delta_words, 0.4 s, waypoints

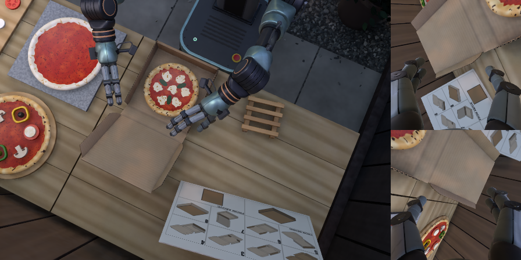R -237 930 259, 6 56 -83, 25 -81 -53, 115, tips 0 -66 145, 12 66 147, -12 66 146. L -24 929 154, -68 56 -47, 57 81 14, 115, tips 0 67 146, 12 -65 146, -12 -66 146. Base. Camera 1086, 0 99 16, 100 0 0

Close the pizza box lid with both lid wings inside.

R left 29 up 13 near 79 tipnear 19 ccw 9 tipleft 14 close 1t500500500i500499500m500500500 L left 44 up 13 near 72 tipnear 23 cw 9 tipleft 6t500499500i500501501m500500500 B500500500
